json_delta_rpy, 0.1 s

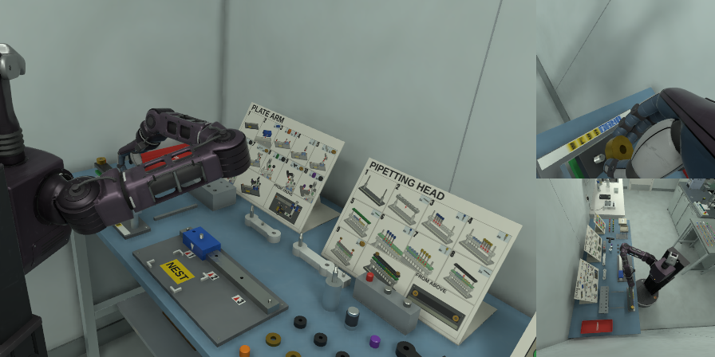R 385 -52 178, 0 0 -100, 10 100 0, 20, tips 13 21 104, 20 52 105, 5 54 106, -8 36 47, -18 35 42. Base. Camera -619 -765 800, 85 27 -45, 34 -94 7

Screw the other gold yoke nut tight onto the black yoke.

{"arm": {"grip": 0.06, "thumb": {"thumb_x": -1.4, "thumb_y": 0.1, "thumb_z": 0.0}}}
